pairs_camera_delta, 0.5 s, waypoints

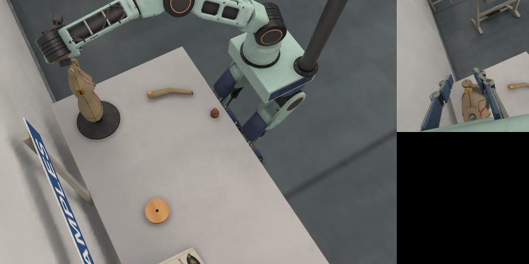R -438 -271 1197, -23 -18 96, 94 -30 17, 55. Base. Camera 1344, 1 -42 -91

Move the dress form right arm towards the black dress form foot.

position x=+114 y=-25 z=+40 rotation rx=-14.0 ry=+0.2 rz=-27.5 | base forward=+0 left=+0 turn_left=+0.0
